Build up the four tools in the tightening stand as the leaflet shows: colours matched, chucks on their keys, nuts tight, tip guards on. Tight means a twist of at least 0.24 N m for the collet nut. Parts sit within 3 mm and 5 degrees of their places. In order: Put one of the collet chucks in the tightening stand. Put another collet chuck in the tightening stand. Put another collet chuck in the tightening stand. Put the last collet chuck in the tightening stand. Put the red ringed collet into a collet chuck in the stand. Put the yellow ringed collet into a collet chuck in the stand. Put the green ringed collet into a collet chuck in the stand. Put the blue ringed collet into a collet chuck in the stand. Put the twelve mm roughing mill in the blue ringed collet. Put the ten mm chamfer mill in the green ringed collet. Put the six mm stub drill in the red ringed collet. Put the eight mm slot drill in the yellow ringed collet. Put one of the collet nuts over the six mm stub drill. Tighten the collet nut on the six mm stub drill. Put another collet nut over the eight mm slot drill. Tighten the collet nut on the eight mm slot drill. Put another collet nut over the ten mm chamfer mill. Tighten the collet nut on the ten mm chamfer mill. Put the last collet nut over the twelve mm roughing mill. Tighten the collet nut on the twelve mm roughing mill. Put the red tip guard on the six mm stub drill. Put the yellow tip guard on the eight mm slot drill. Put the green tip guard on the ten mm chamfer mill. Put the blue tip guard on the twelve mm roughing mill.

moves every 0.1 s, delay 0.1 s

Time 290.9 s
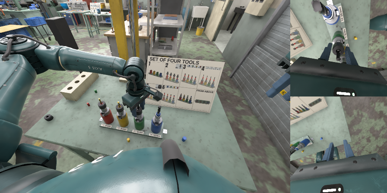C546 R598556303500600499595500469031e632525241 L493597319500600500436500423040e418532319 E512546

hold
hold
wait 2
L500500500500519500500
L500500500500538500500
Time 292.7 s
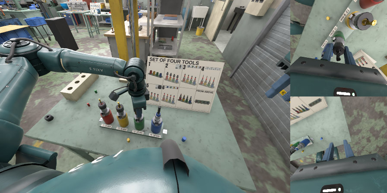C546 R598556303500600499595500469031e632525240 L492598318500600500499500600034e417534319 E512546

L500501500500556501500e501499501
L499501500499556501500e501501500
L499501500499556500500
L499500500500557500500
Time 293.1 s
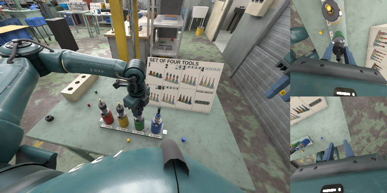C546 R598556303500600499595500469031e632526241 L492597319500600500572500569034e418533319 E512546

L499500500500556500500
L499500500500556501500e501499501
L499501500500556501500e501497501
L499501500500556500500
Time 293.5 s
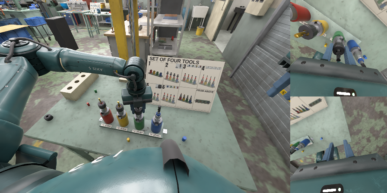C546 R598557303500600499595500469031e632525240 L492599319500600501600500493034e417535319 E512546

L500501500500557500500
L500500500500556501500
L500501500500552501500
L500501500500544500514
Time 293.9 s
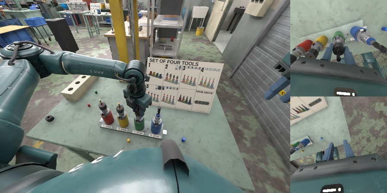C546 R598558303500600499595500469031e632526240 L492600319500600500563500422034e417536319 E512546

L500501500500527500508
hold
hold
L500499500500497501500
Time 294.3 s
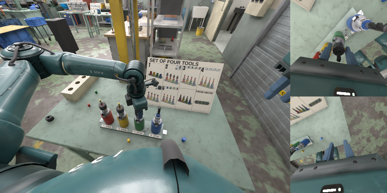C546 R598558303500600499595500469031e632526240 L492600319500600500534500406042e417537319 E512546

L500499501500479501500
L500500501500459500500e502497500
L500500500500449500500e501497500
L500500500500445500500e501498500
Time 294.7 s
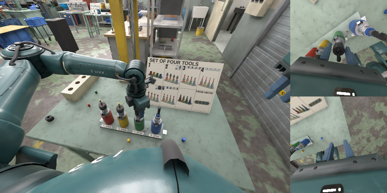C546 R598557303500600499595500469031e632526240 L492599320500600500575500434042e418535319 E512546

L500500500500444500500
L500500500500444500500
L500500500500443500500
L500501500500443500500
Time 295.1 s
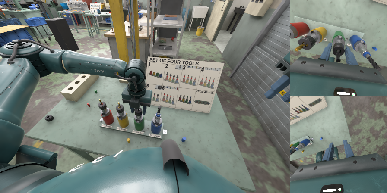C546 R598557303500600500595500469031e632526240 L492599319499600500600501500042e418535319 E512546

L500500500501444500500e500498500
L500500500501444500500e501496500
L500500499500444500500e500498500
L499500499500443500500e499500499
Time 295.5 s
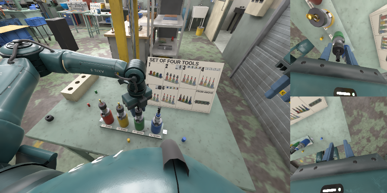C546 R598557303500600500595500469031e632526240 L492599319499600500567500574042e418535319 E512546

Re500502500 L499500500500443500500e499500499
L500499500500444500500
L501499500500444500500
L500501500500443500500
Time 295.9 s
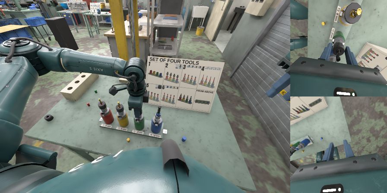C546 R598556303500600500595500469031e632525241 L492598318500600499490501600042e418534319 E512546

L500500500500443500500e501498500
L500500500500444500500e502496500
L501500500500444500500
L500501500500444500500
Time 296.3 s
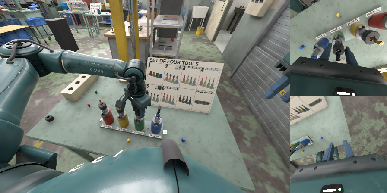C546 R598557303500600499595500469031e632526240 L492599318500600499414501551042e418535319 E512546

L500500500500444501500
L500500500500444501500
L500500500500443500500e500497499
L499500500501445500500
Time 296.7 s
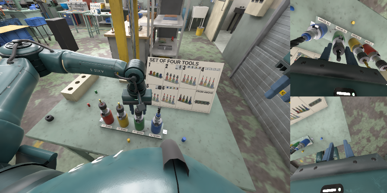C546 R598557303500600500595500469031e632526241 L493599319500600499402500481042e418534319 E512546

L500499500500452500500
L501499500500461500500
L500501500500477500500
hold
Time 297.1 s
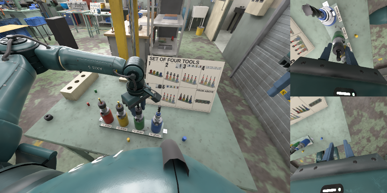C546 R598555303500600500595500469031e632525241 L493597319500600500434500425042e418532319 E512546

hold
L500500500500501500484
hold
hold
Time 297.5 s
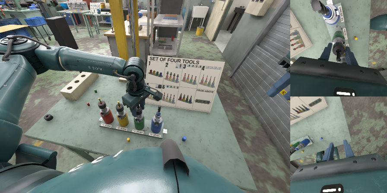C546 R598555303500600500595500469031e632525241 L493597319500600500435500424037e417532319 E512546

hold
hold
hold
L500500500500518500490
L500500500500537500500
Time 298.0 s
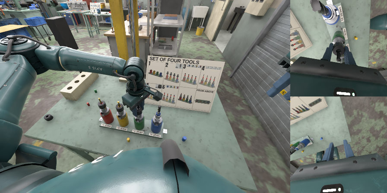C546 R598555303500600499595500469031e632525241 L493597319500600500428500430034e417533319 E512546

L500500500500549500500
L500500500500553500500
L500500500500556500500e501499500
L500499500500556500500e501498500
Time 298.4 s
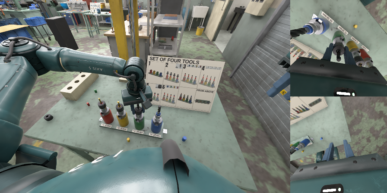C546 R598555303500600499595500469031e632525241 L493597319500600500400500499034e418533319 E512546

L500499500500556500500e501500500
L499499500500556500500e500501500
L500499500500557500500e500500500
L500499500500556500500e500500500
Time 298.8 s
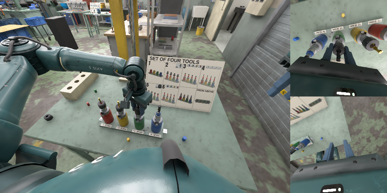C546 R598555303500600500595500469031e632525241 L492597318500600500432500573034e418533319 E512546

L500499500500556500500e501501500
L500499500500556500500e501500500
L500499500500556500500e501500501
L500499500500556500500e500500500
